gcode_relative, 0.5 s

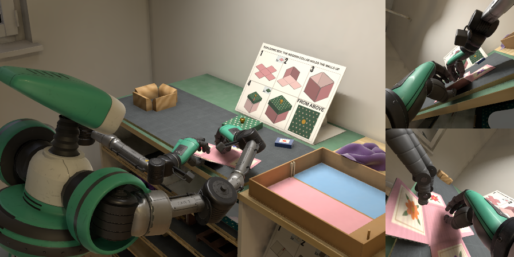R 725 56 33, 18 51 -84, 27 80 54, 9, tips 15 36 124, 21 59 125, 4 59 125, -12 60 122, -28 62 110. L 613 28 52, 78 12 -62, -61 -10 -79, 22, tips 15 -29 124, 21 -66 125, 4 -67 125, -12 -64 122, -28 -65 110. Base. Camera -475 -1084 872, 62 66 -42, 72 -69 -2

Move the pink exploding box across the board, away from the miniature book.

T1 G91 G1 X0.0 Y0.0 Z0.0 A0.0 B0.0 C0.0 S35.2
T2 G91 G1 X0.3 Y0.1 Z0.4 A0.0 B0.0 C0.0 S7.3
T2 M100 (thumb) 0.2 -5.3 -0.2
T2 M100 (index) 0.0 7.9 0.1
T2 M100 (middle) 0.0 7.3 0.0
T2 M100 (ring) 0.0 7.6 0.1
T2 M100 (little) 0.7 9.4 0.1
